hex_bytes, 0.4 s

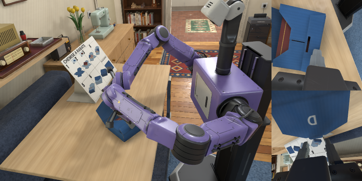R -190 570 861, -51 68 54, -73 0 -68, 44. L -61 624 685, 24 94 24, 69 1 -72, 0. Base. Camera 685, -4 54 84, 100 7 0

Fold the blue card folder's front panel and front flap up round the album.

7F87F77E38187F281161D7FF801805800800800F49800800800
